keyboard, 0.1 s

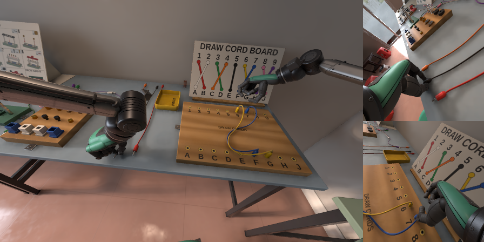R 297 284 452, -26 95 -14, -57 -4 82, 13, tips 17 27 107, 17 67 108, 7 43 74, -10 40 66, -22 40 59. L -186 347 213, 0 100 0, 99 0 -16, 0, tips 15 -37 124, 16 -60 125, 6 -44 66, -10 -41 58, -22 -41 53. Base. Camera 1162, 4 69 72, 100 -6 0

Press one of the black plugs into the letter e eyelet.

R> a13 r9 s7 i2 q2 L> a2 r10 e1 middle 0 0 -1
